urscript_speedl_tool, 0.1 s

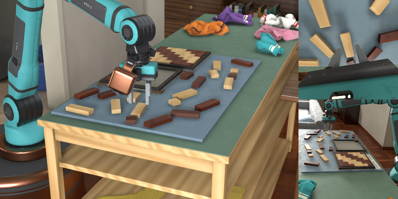R -37 560 1371, 0 100 0, 97 0 -24, 45. Camera 612, 0 38 93, 100 1 0

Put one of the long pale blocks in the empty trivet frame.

speedl(in_tool([0.003, -0.001, 0.058, 0.01, 0.01, 0.09]), a=5)
rq_move(152)
